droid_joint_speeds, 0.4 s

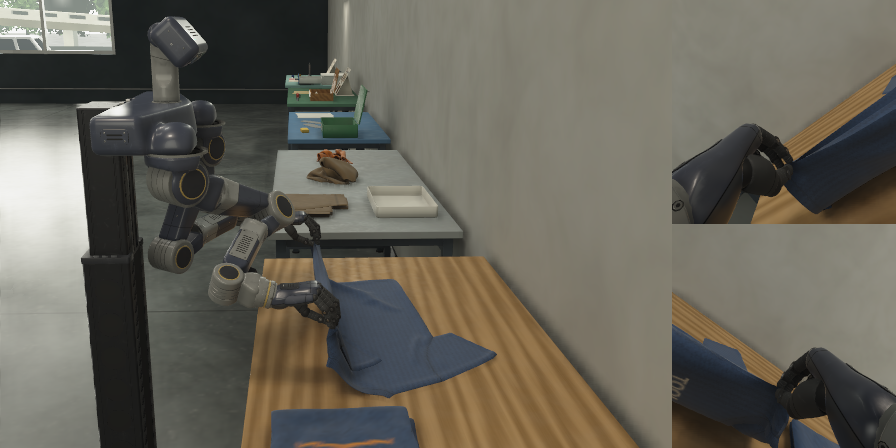R joints -44 62 143 125 37 -100 -111, 397 -275 955, 61 0 -79, 79 0 61, 0, tips 16 46 122, 18 61 126, 4 57 125, -12 52 122, -27 53 109. L joints 55 -23 2 119 69 -60 -74, 383 330 939, 61 0 -80, -80 0 -61, 0, tips 17 -45 122, 22 -60 126, 4 -58 125, -12 -53 122, -27 -54 109. Torso joints 633. Base. Camera 315 -1649 1572, 7 96 -28, 100 -7 1

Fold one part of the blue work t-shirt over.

[-0.02, 0.07, -0.14, -0.08, -0.11, 0.18, 0.00, 1.00, 0.000, 0.000, 0.000, 0.000, 0.000, 0.000, 0.000, 0.000, 0.000, 0.000, 0.000, 0.000, 0.000, 0.000, 0.000, -0.06, 0.12, -0.13, -0.07, -0.14, 0.14, 0.13, 1.00, 0.000, 0.000, 0.000, 0.000, 0.000, 0.000, 0.000, 0.000, 0.000, 0.000, 0.000, 0.000, 0.000, 0.000, 0.000, 0.000, -0.050, 0.000, 0.000]
